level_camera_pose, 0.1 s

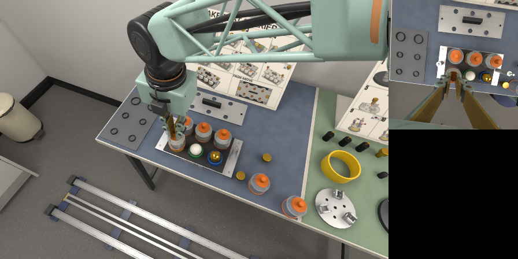R -62 566 334, 0 100 0, 92 0 -39, 15. Base. Camera 680, 0 86 52, 100 0 0
R485641334500600500592500461015 B500500500

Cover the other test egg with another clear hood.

R485642334500600500592500461009
